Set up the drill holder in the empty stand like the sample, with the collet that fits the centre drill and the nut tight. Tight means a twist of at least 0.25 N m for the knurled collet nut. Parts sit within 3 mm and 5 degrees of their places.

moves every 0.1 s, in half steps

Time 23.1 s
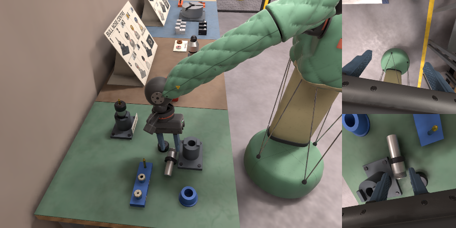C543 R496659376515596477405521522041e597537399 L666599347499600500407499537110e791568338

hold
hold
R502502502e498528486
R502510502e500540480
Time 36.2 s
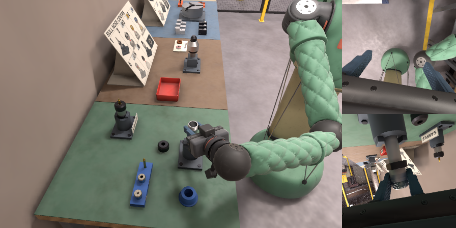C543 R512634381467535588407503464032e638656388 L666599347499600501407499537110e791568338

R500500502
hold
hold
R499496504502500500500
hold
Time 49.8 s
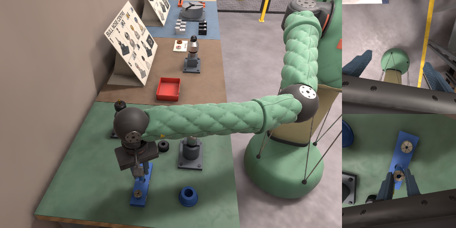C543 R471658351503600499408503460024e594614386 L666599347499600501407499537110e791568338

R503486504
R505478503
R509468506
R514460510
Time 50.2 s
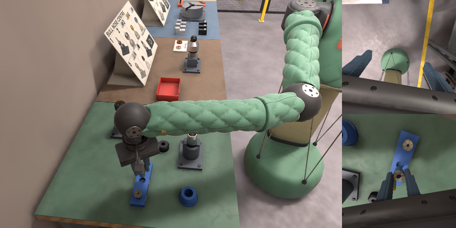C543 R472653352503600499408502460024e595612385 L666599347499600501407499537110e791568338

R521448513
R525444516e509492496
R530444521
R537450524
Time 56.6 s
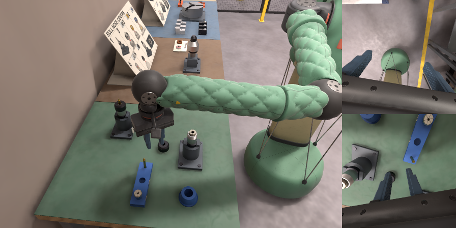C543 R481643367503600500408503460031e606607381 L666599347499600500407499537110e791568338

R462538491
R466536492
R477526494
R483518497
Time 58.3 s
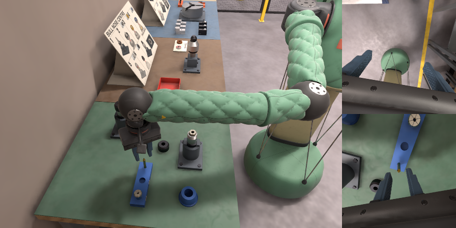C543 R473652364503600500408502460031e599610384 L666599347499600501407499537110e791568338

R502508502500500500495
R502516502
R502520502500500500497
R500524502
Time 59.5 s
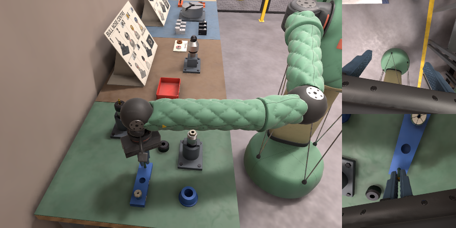C543 R473660364503600500408503460006e599614384 L666599347499600501407499537110e791568338

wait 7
R500494502
R500490502
R500486502
R503484504
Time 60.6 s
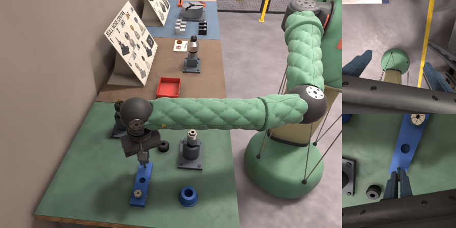C543 R473659364503600500408503460006e599613384 L666599347499600501407499537110e791568338

R503482504
R502480502
R500480502
R500482502
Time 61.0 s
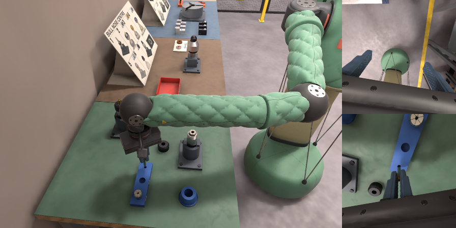C543 R473656364503600500408503460006e599612384 L666599347499600501407499537110e791568338

R500486502
R502488502
hold
hold
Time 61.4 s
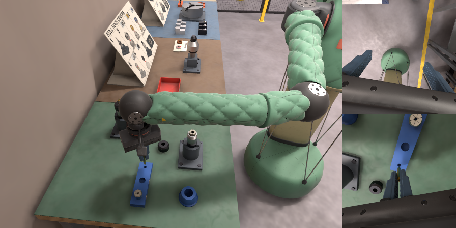C543 R473654364503600500408503460006e599611384 L666599347499600501407499537110e791568338

R500496502
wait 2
R502488502
R503480504
R507468503
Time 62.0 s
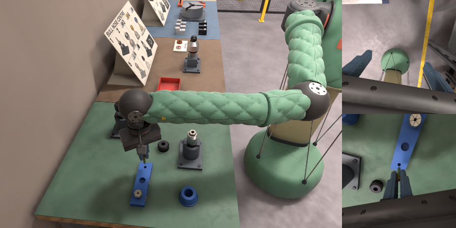C543 R473652364503600500408503460006e599610383 L666599347499600501407499537110e791568338

R509460505
R513452506
R518448509
R524446512e508492497
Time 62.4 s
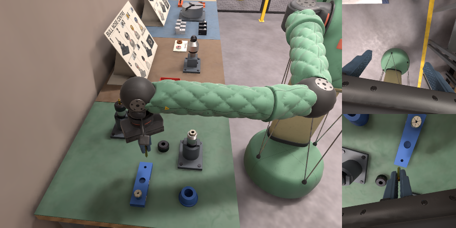C543 R476643365503600500408502460006e601605382 L666599347499600501407499537110e791568338

R531450513
R535454514
R539456515
R544460517
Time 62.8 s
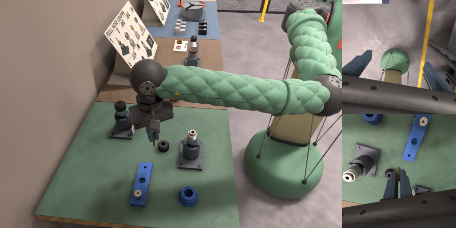C543 R483633368503600499408502460006e608602380 L666599347499600501407499537110e791568338

R546464516
R548472518
R550482520
R552490521
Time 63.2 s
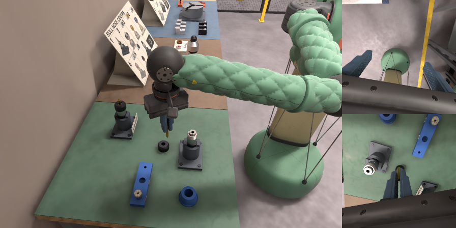C543 R494628371503600499408502460006e618601378 L666599347499600501407499537110e791568338

R554496521
R556498520
R554500521
R546500518
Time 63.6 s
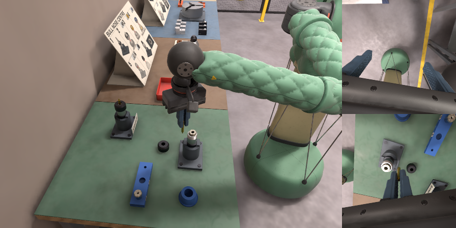C543 R506627375503600499408502460006e629603376 L667599347499600501407499537110e791568338

R537500516
R525500514
R518502511
hold
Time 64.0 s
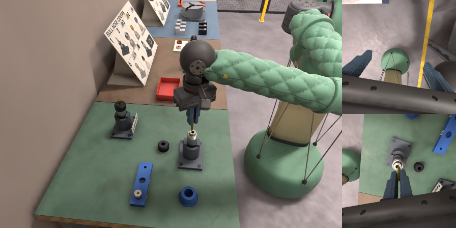C543 R512628377503600500408502460006e635604375 L667599347499600501407499537110e791568338

R503498504
R500498502
hold
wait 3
R497498505
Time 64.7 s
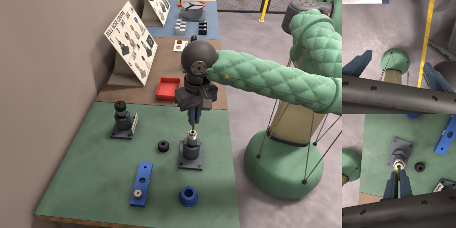C543 R513628377503600500408503460006e636604375 L667599347499600501407499537110e791568338

hold
hold
hold
R499500504
R501502504
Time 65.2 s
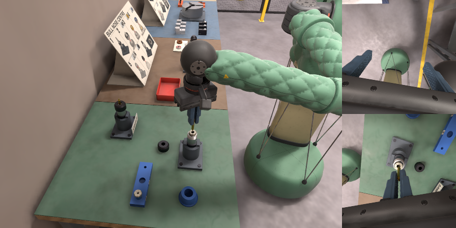C543 R513628378503600500408503460006e636604375 L667599347499600501407499537110e791568338

R501504504
R501506504
R499508504
R498508502
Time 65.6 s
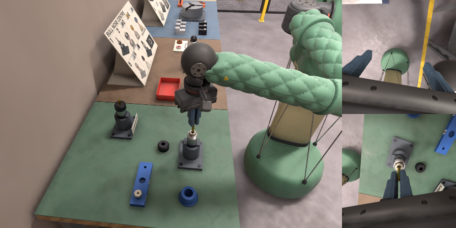C543 R513630378503600500408503460006e636605375 L667599347499600501407499537110e791568338

R498508502
R499508504
R499508504
R501508504
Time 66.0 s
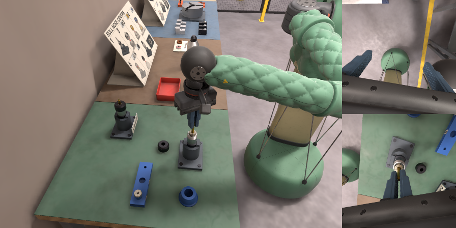C543 R513632378503600500408503460006e636606375 L667599347499600501407499537110e791568338

R501506504
R498506502
R498504502
R499504504
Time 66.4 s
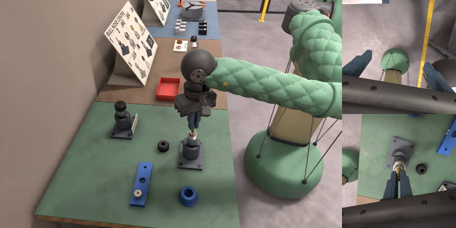C543 R513634378503600500408503460006e637607375 L667599347499600501407499537110e791568338

hold
hold
hold
R498500502
hold
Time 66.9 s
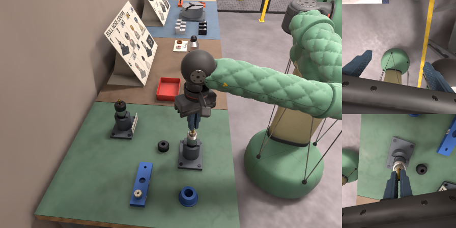C543 R513635378503600500408503460006e637607375 L667599347499600501407499537110e791568338

R498504502
R498506502
R501508504
R501506504
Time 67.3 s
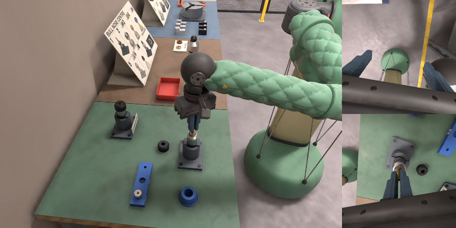C543 R513636378503600500408503460006e637608376 L667599347499600501407499537110e791568338

R498508502
R498508502
R498506502
R498504502
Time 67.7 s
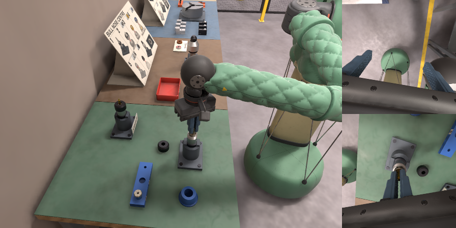C543 R513638378503600500408503460006e637609376 L667599347499600501407499537110e791568338

R499504504
R499504504
hold
hold
R498504502500500500534
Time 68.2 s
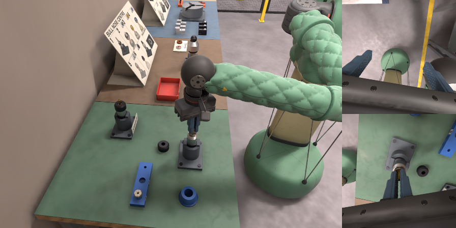C543 R513638378503600500408502460006e637609376 L667599347499600501407499537110e791568338

hold
hold
hold
hold
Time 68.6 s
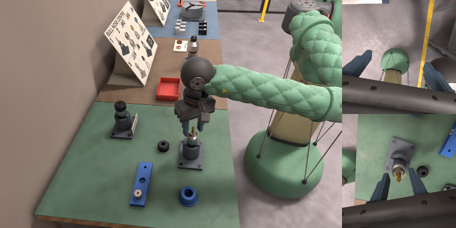C543 R513639378503600500408502460040e637610376 L666599347499600501407499537110e791568338

hold
R499496504
hold
hold
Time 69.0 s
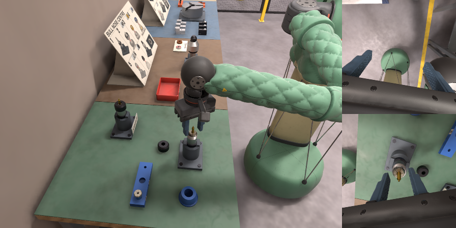C543 R513639378503600500408502460040e637610376 L667599347499600501407499537110e791568338

hold
R497490507500500500503
R494480511500498500507
R489470518500494500500
R481468522500490500506
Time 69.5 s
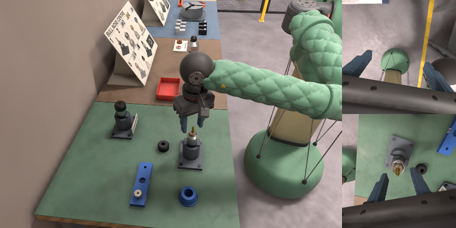C543 R512635379502600500409502458047e636608376 L667599347499600501407499537110e791568338

R471480521500482500500
R461498519500474500503
R458512518500468500500
R462516513500468500500
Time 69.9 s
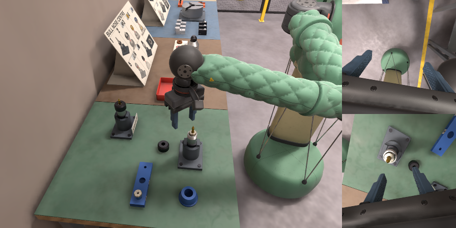C543 R504634383502600501418502443056e628607376 L666599347499600501407499537110e791568338

R466518512500468500500
R468520514500468500500
R470524513500470500500
R471530509498470500500
